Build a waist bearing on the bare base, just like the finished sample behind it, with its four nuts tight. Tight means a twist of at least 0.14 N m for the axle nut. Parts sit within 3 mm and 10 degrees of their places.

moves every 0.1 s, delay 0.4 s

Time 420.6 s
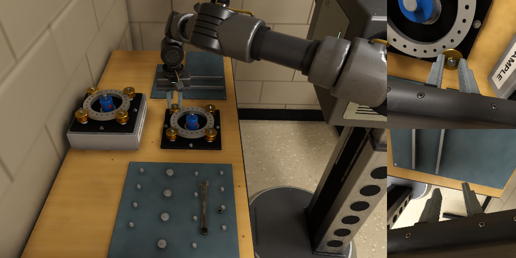C543 R530647532500600499459500591035e569560575 L489673463500600500400500497024e517579413

L503485491500481500500
L504490483500481500500
L506496478500481500500
L507499475500481500500
L509501472500481499500e487496467
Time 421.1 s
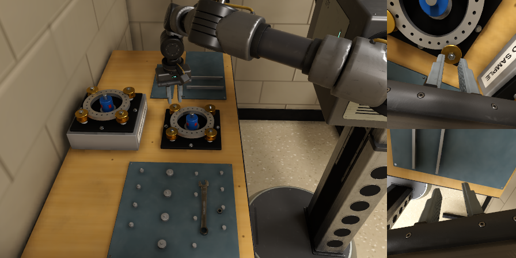C543 R530647532500600499459500591035e569560575 L489666462500600500405500470024e515575410

L509501470500481499500
L510500467500481500500e491489466
L511501465500481500500
L512500462500481499500e492495461
L512501461500481499500
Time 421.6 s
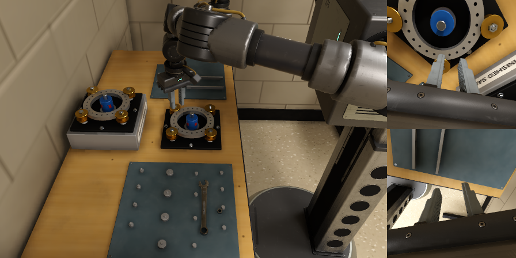C543 R530647532500600499459501591035e569559575 L493664450500600500421500439024e508573393

L512501459500481500500
L512502458500481500500
L512501457500481499500e499495459
L513502456500481499500e502489461
L514502456500481500500
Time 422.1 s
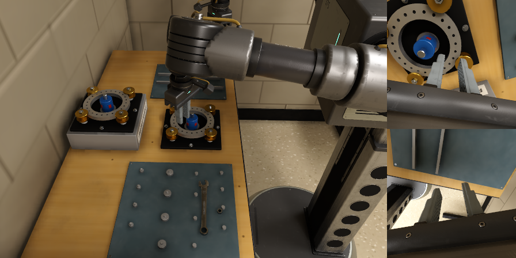C543 R530647532500600499459500591035e569560575 L498665431500600500446500416024e504571373

L515504456500481500500
L516504457500481499500
L517505458500481499500
L517505461499481500500
L516505463499482500500
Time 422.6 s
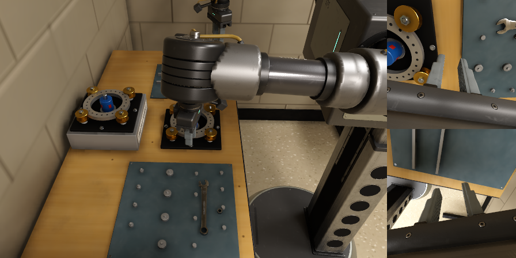C543 R530647532500600499459501591035e569560575 L505665408499600501478500403024e505570351

L515505465500482499500e511502467
L514505466500481499500
L513504468500481500500
L513504469500481500500
L512504472500481500500
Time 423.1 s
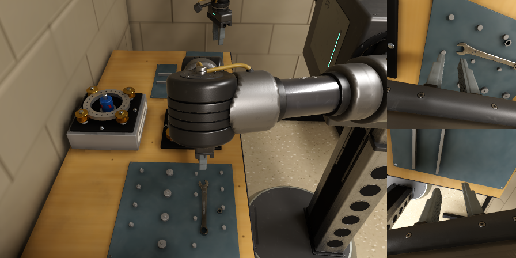C543 R530647532500600499459501591035e569560575 L513668387500600500511500401024e510572331

L511505475500481500500
L509507478499481500500
L507508480499481499500
L506510484500482500500
L505512487500481500500
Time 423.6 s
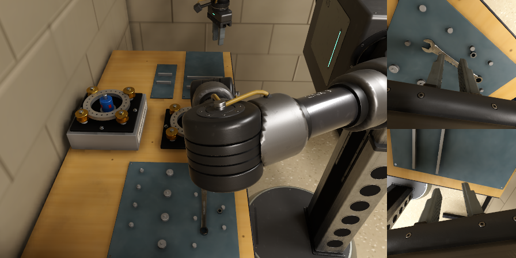C543 R530647532500600499459500591035e569559575 L519670372500600501545501410024e517575316

L504515492500481500500
L501516496500482500500
L500511499500489500500
hold
hold
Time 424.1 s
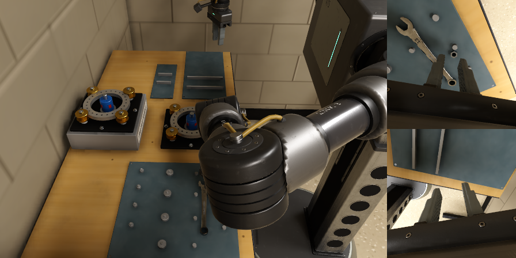C543 R530647532500600499459500591035e569559575 L522676363500600500572500431024e521580309

hold
L500500500
L500502500500500500500
L500504500
L500505501500499500500
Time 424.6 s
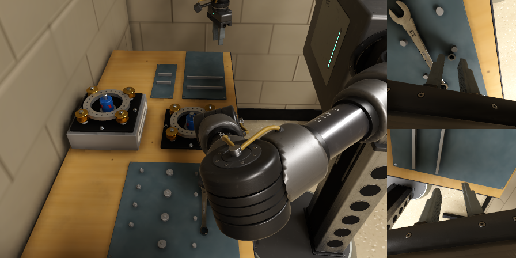C543 R530647532500600499459500591035e569559575 L522679362500600500581500441024e521582308

L500506501
L500506500
L501506500
L501505500500499500500
L500503500
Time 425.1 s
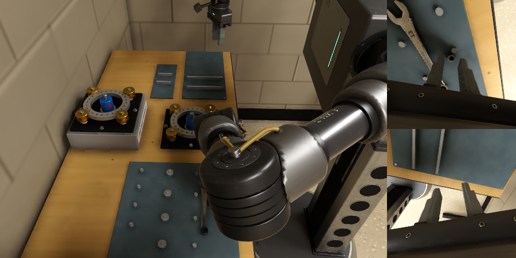C543 R530647532500600500459500591035e569559575 L522681363500600500581500442024e521584309

hold
hold
L500500500500500500476
hold
hold
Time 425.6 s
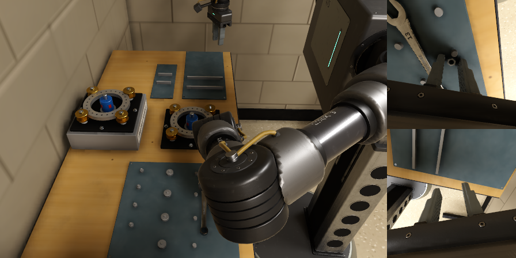C543 R530647532500600500459500591035e569559575 L522683362500600500582500442024e521585309

hold
hold
hold
hold
hold
L500492500500495500500
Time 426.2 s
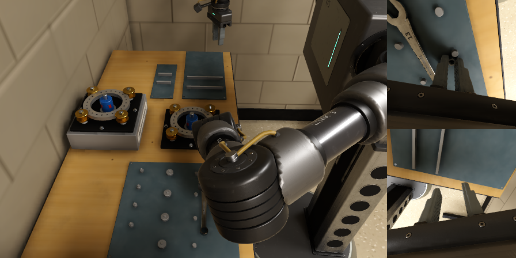C543 R530647532500600500459500591035e569559575 L522683362500600500582500442012e521585309

L500484501500490500500
L500479503500487500500
L500481507500487500500
L499484515500487500500
L499489522500487500500
L499493527500487500500
L499495531500487500500
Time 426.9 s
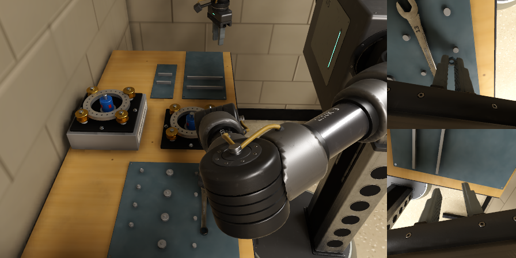C543 R530647532500600500459500591035e569559575 L522676364500600500590500457012e520580309

L499494535500487499500
L499494538500487499500e482493541
L499493541500487500500
L500493543500487500500
L499491546501487500500
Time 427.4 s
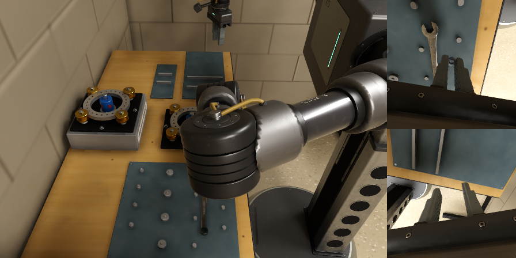C543 R530647532500600500459500591035e569559575 L522672378500600500598500479012e512578324

L499492548501487500500e490487551
L498492549500487500500e493481556
L498493550500488500500
L499496551500487500500
L499496550501487500500
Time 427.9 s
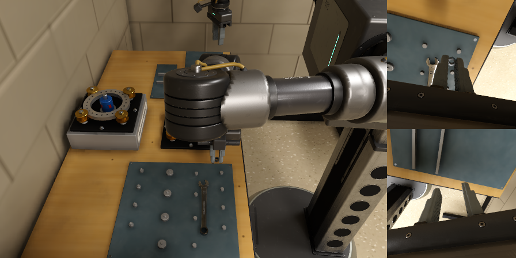C543 R530647532500600500459500591035e569560575 L522668401500600500600500503012e505573349

L499498547501487500500e503500545
L499498546501487500500
L499499543500487501500
L500499540500487500500
L499499537500487500500
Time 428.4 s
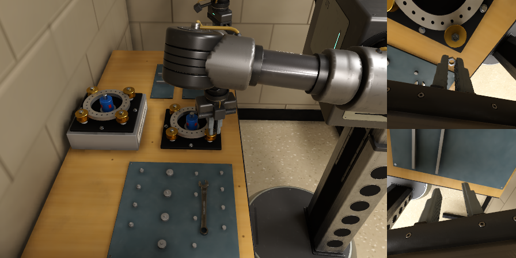C543 R530647532500600500459500591035e569560575 L521666427500600500597499526012e505571374

L499500534501487500500
L499500530501487501500
L499500526500488501500
L499501524500488500500
L499503522500487500500
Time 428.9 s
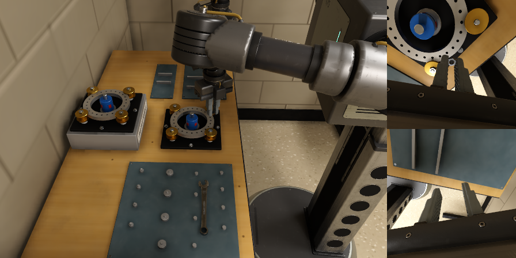C543 R530647532500600500459500591035e569559575 L521666447501600500588500548012e508573393

L499507517500487500500
L500511512500488501500
L500509506501492501500e503505506
hold
hold
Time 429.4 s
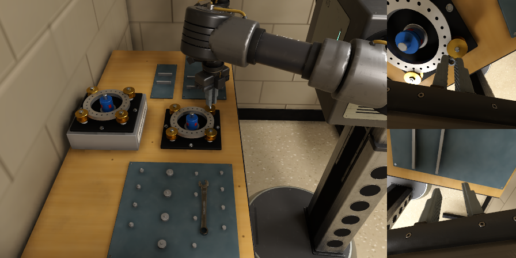C543 R530647532500600499459500591035e569559575 L521667460500600500575500567012e512576404

hold
hold
hold
L500501500
hold
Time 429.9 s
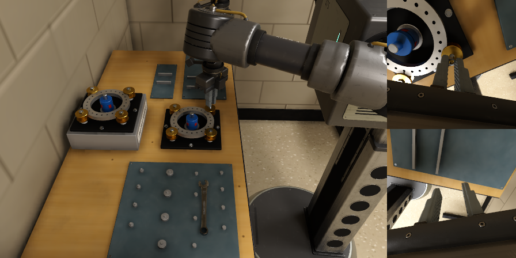C543 R530647532500600499459500591035e569560575 L521669461500600501570500572012e513577405

L500501500
L500501500
L501502501
L501503501
L500503500
L500502499
L500502499
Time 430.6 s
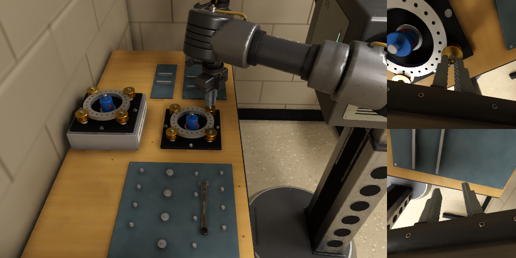C543 R530647532500600499459500591035e569560575 L521670461500600501570500572012e513578405

L500502500
L500502500
L500502500
L500500500
hold
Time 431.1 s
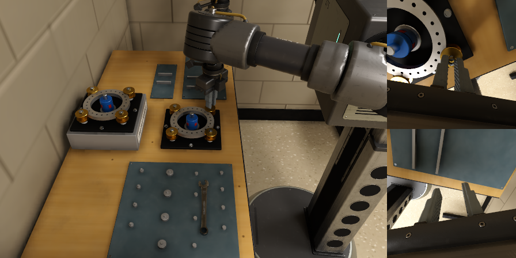C543 R530647532500600499459500591035e569560575 L521671461500600501570500572012e513579406

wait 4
L500500500500501500500
L500500500500516500500
L500501500500536500500
L500502500500548500500
L500502500500550500500
L500502500499550500500
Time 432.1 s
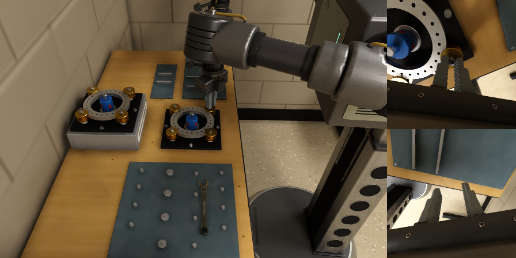C543 R530647532500600499459500591035e569560575 L521671461500600500572500570012e513579406

L500502500499551500500
L500502500500551500500
L500502500500551500500
L500502500500551500500
L500502500500551500500
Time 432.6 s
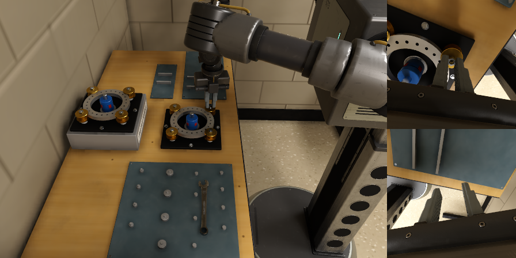C543 R530647532500600500459500591035e569560575 L520672461500600500600500492012e515573408

L500502500500551500500
L500502500500551500500
L500502501500551500500
L500501501500551500500
L500502501500551500500
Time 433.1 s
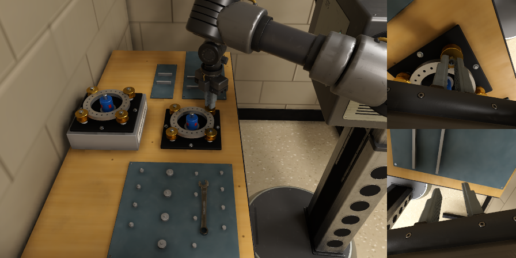C543 R530647532500600500459500591035e569560575 L520672461500600500554500416012e517567410

L500502501500551501500
L500502501500551501500
L500501501500551500500
L500502501500551500500
L500502501500551500500
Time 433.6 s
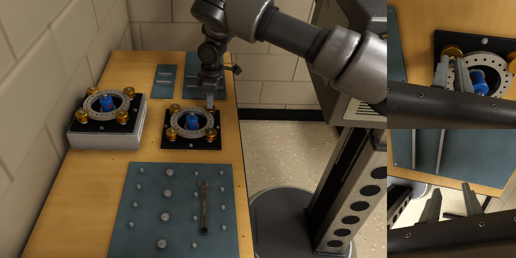C543 R530647532500600500459500591035e569560575 L520672462500600500467500406012e520562414

L501502500500551500500
L501501500500551500500
L501501500500551500500
L501502500500551500500
L501502500500551500500
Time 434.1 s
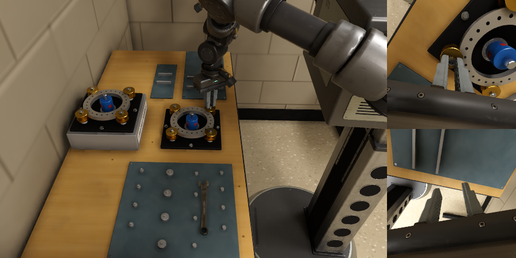C543 R530647532500600500459500591035e569560575 L520672462500600500405500469012e523558416

L501501500500551500500
L500501500500551499500
L500502500500551499500
L501502500500545500500
L500502500500526500500
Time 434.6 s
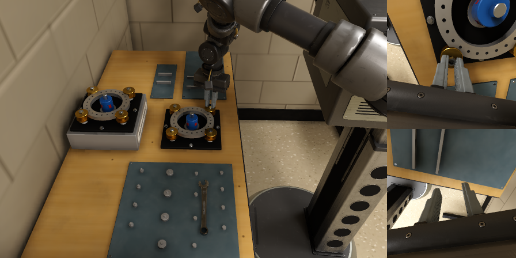C543 R530647532500600500459500591035e569560575 L521672462499600500417499556012e523558416

L500502500500509500500
hold
hold
L500500500500500500500
hold
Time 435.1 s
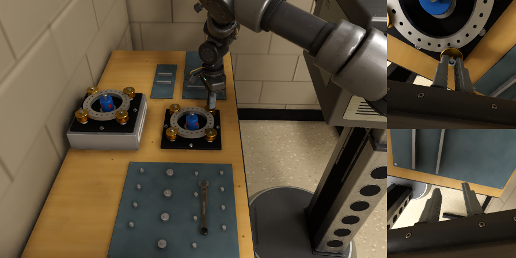C543 R530647532500600500459500591035e569560575 L521672462500600500473500596012e523558416

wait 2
L500500500500499500514
L500500500500500500509
L500500500500500500500
hold
L500500500500498500500
L500501500500492500500e495507495
L499501499500483500500e489515489
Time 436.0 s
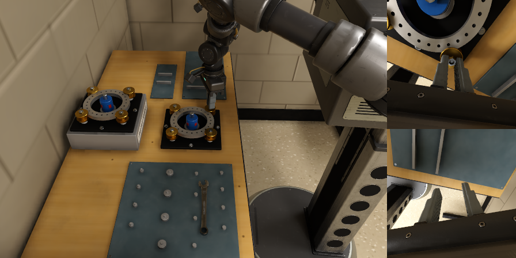C543 R530647532500600499459500591035e569560575 L521672462500600500473500596020e523558416

L499501500500467500500e482529482
L499500500500454500500e481537480
L500501499500447500500
L500501499500446500500
L500500500500446500500
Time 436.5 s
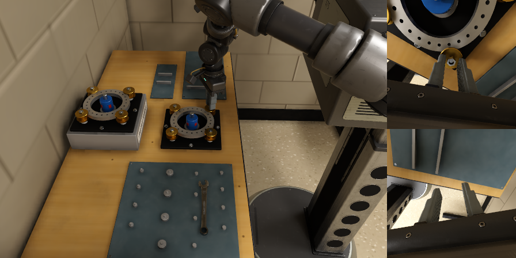C543 R530647532500600499459500591035e569560575 L520672462500600500457500590021e519564412

L501499500500445500500
L500500500500446500500e498510497
L500500499500446500500
L500500500500445500500
L501500500500446500500e500504500
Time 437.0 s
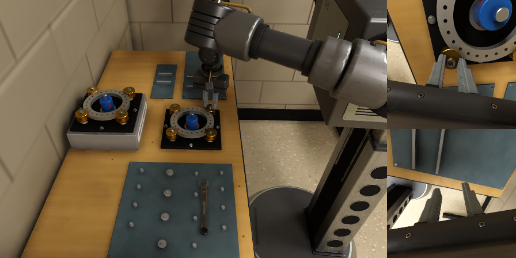C543 R530647532500600499459500591035e569560575 L520672462500600500401500517021e514576407

L500500500500445500500
L500500500500445500500e501497502
Re502504500 L501502499500446500500
L500500500500446500500e500500500
L501501500500445500500e501497501
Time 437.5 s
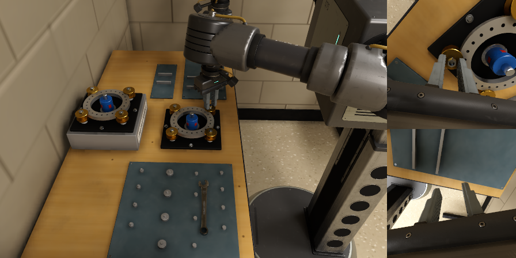C543 R530646532500600500459500591035e569559575 L520672462500600500431500428021e513580406

L499497501500446500500
L501500499500446500500e500499501
L500499499500445500500
L500501500500446500500e501497502
L500501500500445499500
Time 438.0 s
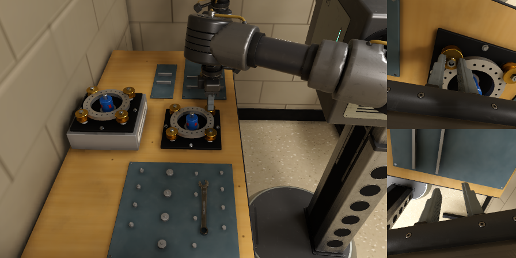C543 R530647532500600499459500591035e569561575 L520673462499600500521500402021e513580406

L500499500500445500500e500496500
Re499495499 L500499500500445500500
L501500499500446500500e500497501
L500499499500445500500
L500501499500445500500e500500500
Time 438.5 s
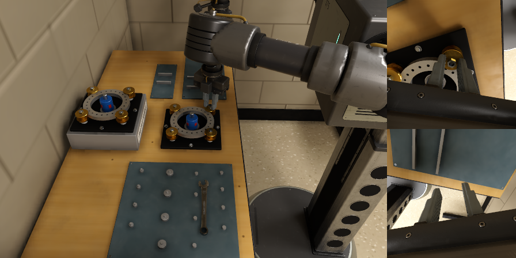C543 R530647532500600499459500591035e569561575 L520672462500600500593500464021e513580406

L500500501501449500500e500499499
Re500499500 L501499501500468500500
L500499500500487500500
hold
hold
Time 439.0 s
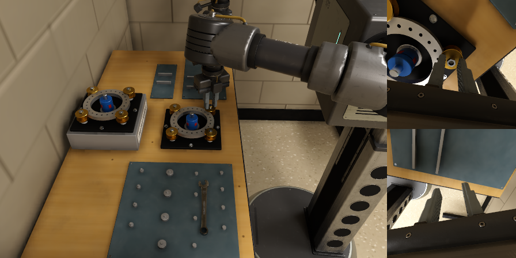C543 R530647532500600500459500591035e569561575 L520672462499600500582500557021e513580406

hold
L500499500500500500479
hold
hold
L501500500
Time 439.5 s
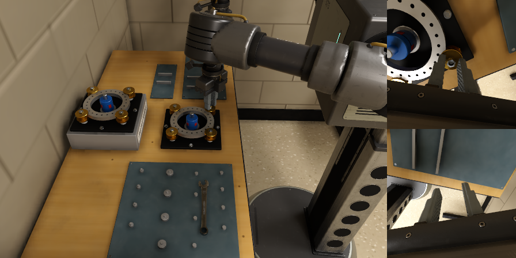C543 R530647532500600500459500591035e569560575 L520672462499600500570500572021e514579406

hold
hold
L501500500500522499500
L501500500500545499500
L501500500500556500500
L501500500500556500500
